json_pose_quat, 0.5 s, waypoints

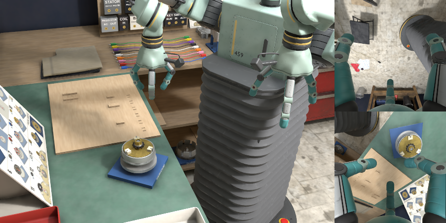R 454 -118 1032, 0 0 -100, 96 -28 0, 59, tips 0 -38 139, 33 19 139, -32 19 139. L 401 273 1133, 0 0 -100, 0 -100 0, 142, tips 0 82 147, 71 -41 147, -71 -41 147. Base. Camera 1159 589 1601, -62 -57 -54, -68 73 2
{"right": {"position": [0.454, -0.118, 1.032], "rotation": [0.002, 0.800, 0.600, -0.001], "gripper": 0.059, "thumb": [0.000, -0.038, 0.139], "index": [0.033, 0.019, 0.139], "middle": [-0.032, 0.019, 0.139]}, "left": {"position": [0.401, 0.273, 1.133], "rotation": [0.000, 1.000, 0.000, -0.001], "gripper": 0.142, "thumb": [0.000, 0.082, 0.147], "index": [0.071, -0.041, 0.147], "middle": [-0.071, -0.041, 0.147]}, "base": [0.000, 0.000, 0.000]}

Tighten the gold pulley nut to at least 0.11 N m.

{"done": true}
